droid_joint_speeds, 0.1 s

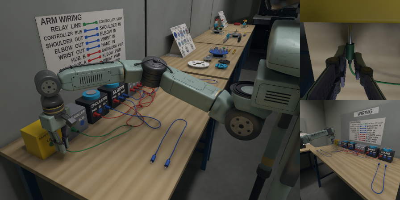R joints 7 107 -96 67 107 -92 59, 787 283 59, 0 0 -100, 1 -100 0, 13. Torso joints 617. Base. Camera 236 650 547, 42 -78 -46, -88 -47 0

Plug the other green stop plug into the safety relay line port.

[-0.10, -0.05, -0.01, -0.24, -0.01, -0.07, -0.16, 1.00, 0.000, 0.000, 0.000, 0.00]
